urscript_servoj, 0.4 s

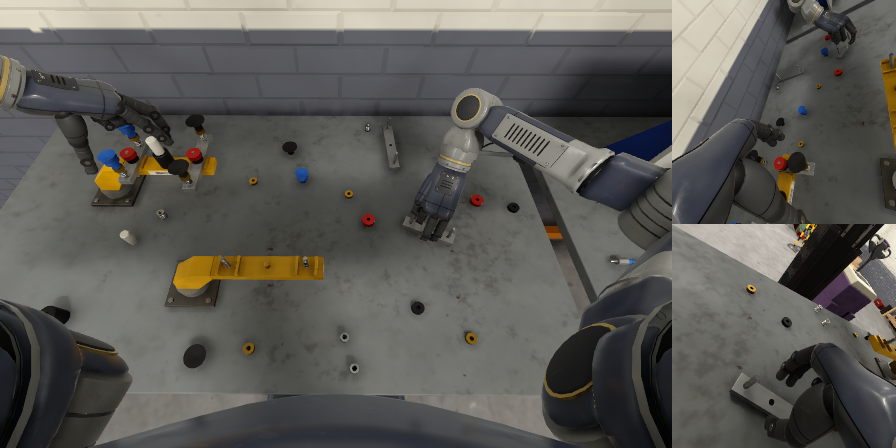R joints 43 76 -96 73 109 -101 -122, 414 -212 40, 0 0 -100, -90 43 0, 44, tips 15 18 124, 24 77 126, 6 77 125, -10 40 66, -22 39 60. L joints 72 71 -49 94 95 -101 -36, 432 333 243, 0 0 -100, -58 82 0, 96, tips 15 12 123, 23 -106 124, 6 -106 125, -10 -40 66, -21 -39 60. Torso joints 604. Base. Head 0 60. Camera 100 1 589, 50 0 -87, 0 -100 0
servoj([0.7452, 1.3200, -1.6672, 1.2776, 1.8996, -1.7629, -2.1305]) # right
rq_move(138) # right
set_thumb([0.015, 0.018, 0.124]) # right
set_index([0.024, 0.077, 0.126]) # right
set_middle([0.006, 0.077, 0.125]) # right
set_ring([-0.010, 0.040, 0.066]) # right
set_little([-0.022, 0.039, 0.060]) # right
servoj([1.2484, 1.2371, -0.8560, 1.6345, 1.6606, -1.7710, -0.6234]) # left
rq_move(0) # left
set_thumb([0.015, 0.012, 0.123]) # left
set_index([0.023, -0.106, 0.124]) # left
set_middle([0.006, -0.106, 0.125]) # left
set_ring([-0.010, -0.040, 0.066]) # left
set_little([-0.021, -0.039, 0.060]) # left
set_torso([0.604])
set_base([0.000, 0.000, 0.0000])
set_head([0.0001, 1.0484])

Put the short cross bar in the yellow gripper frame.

servoj([0.7341, 1.2947, -1.7085, 1.2445, 1.8826, -1.7202, -2.1659]) # right
rq_move(200) # right
set_thumb([0.015, 0.030, 0.124]) # right
set_index([0.024, 0.063, 0.125]) # right
set_middle([0.006, 0.065, 0.125]) # right
set_ring([-0.010, 0.041, 0.066]) # right
servoj([1.2483, 1.2381, -0.8553, 1.6344, 1.6614, -1.7717, -0.6228]) # left
set_little([-0.021, -0.038, 0.060]) # left
set_base([0.000, 0.000, 0.0001])
